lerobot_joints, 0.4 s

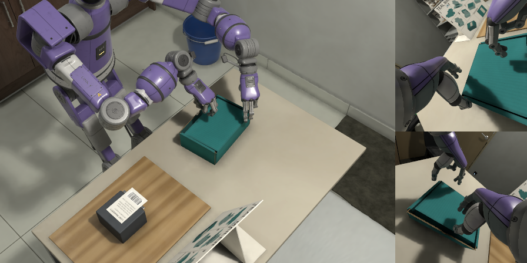R joints 79 9 -81 102 27 -95 82, 445 92 932, -5 0 -100, 100 4 -5, 38, tips 15 20 124, 24 73 125, 6 74 125, -10 40 66. L joints 65 44 -48 85 72 -60 -21, 558 195 915, 0 0 -100, -70 72 0, 79, tips 15 -4 124, 24 -104 125, 6 -91 125, -10 -40 66. Torso joints 483. Base. Camera 1157 -830 2246, -39 49 -78, 80 60 -3
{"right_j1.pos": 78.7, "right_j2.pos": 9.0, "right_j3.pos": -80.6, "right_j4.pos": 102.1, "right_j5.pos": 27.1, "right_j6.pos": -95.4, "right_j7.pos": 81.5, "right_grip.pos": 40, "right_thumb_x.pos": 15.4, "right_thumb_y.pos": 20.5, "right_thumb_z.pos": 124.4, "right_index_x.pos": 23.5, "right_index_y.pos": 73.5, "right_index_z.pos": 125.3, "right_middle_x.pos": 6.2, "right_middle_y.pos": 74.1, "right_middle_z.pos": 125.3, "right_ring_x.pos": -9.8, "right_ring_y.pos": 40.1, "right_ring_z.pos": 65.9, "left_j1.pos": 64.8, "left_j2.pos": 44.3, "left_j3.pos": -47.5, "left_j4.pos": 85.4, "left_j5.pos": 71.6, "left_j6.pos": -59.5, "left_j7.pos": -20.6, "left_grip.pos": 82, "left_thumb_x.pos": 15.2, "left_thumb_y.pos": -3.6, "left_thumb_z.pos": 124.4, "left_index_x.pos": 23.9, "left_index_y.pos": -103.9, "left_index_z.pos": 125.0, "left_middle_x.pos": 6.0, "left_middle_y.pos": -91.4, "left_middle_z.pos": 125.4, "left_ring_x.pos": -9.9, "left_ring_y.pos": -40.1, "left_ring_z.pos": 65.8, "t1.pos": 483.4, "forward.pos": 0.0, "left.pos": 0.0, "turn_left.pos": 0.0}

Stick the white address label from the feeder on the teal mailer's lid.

{"right_j1.pos": 80.9, "right_j2.pos": 28.7, "right_j3.pos": -76.5, "right_j4.pos": 121.0, "right_j5.pos": 30.8, "right_j6.pos": -88.5, "right_j7.pos": 71.1, "right_grip.pos": 28, "right_thumb_x.pos": 15.9, "right_thumb_y.pos": 29.0, "right_thumb_z.pos": 123.1, "right_index_x.pos": 23.1, "right_index_y.pos": 66.5, "right_index_z.pos": 124.5, "right_middle_x.pos": 6.2, "right_middle_y.pos": 67.3, "right_middle_z.pos": 124.5, "right_ring_x.pos": -9.9, "right_ring_y.pos": 40.0, "right_ring_z.pos": 65.4, "left_j1.pos": 65.5, "left_j2.pos": 45.4, "left_j3.pos": -44.5, "left_j4.pos": 90.1, "left_j5.pos": 78.3, "left_j6.pos": -60.7, "left_j7.pos": -25.2, "left_grip.pos": 53, "left_thumb_x.pos": 15.2, "left_thumb_y.pos": -23.0, "left_thumb_z.pos": 124.5, "left_index_x.pos": 24.1, "left_index_y.pos": -104.0, "left_index_z.pos": 125.2, "left_middle_x.pos": 6.0, "left_middle_y.pos": -71.9, "left_middle_z.pos": 125.5, "left_ring_x.pos": -9.9, "left_ring_y.pos": -40.2, "left_ring_z.pos": 65.1, "t1.pos": 483.0, "forward.pos": 0.0, "left.pos": -0.1, "turn_left.pos": 0.0}
